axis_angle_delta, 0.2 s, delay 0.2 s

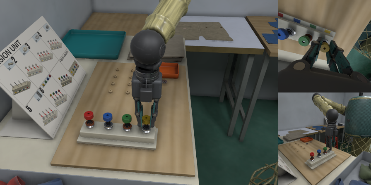R 621 295 906, 0 0 -100, -93 -36 0, 24. Base. Camera 374 843 1426, 36 -73 -58, -90 -44 0

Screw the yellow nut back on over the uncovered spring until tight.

position: 0.1 0.1 0.0; rotation: 0.00 0.00 -1.00 49.6; gripper: 1.8
base: 0.0 0.0 0.0
